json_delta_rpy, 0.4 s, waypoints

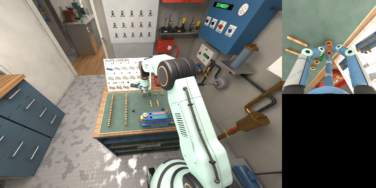R 610 132 74, 0 0 -100, 100 1 0, 9, tips 0 -12 146, 12 6 146, -11 6 146. Base. Head -5 49. Camera 46 204 680, 66 -5 -75, -8 -100 0

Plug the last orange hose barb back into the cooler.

{"arm": {"position": {"x": -7.0, "y": -1.1, "z": 49.9}, "rotation": {"roll": 0.0, "pitch": 0.0, "yaw": -0.3}, "grip": 0.00, "thumb": {"thumb_x": 0.0, "thumb_y": 10.0, "thumb_z": -5.4}, "index": {"index_x": -12.7, "index_y": -7.0, "index_z": -7.3}, "middle": {"middle_x": 14.0, "middle_y": -8.0, "middle_z": -8.1}}, "base": {"forward": 0.0, "left": -0.1, "turn_left": 0.0}}
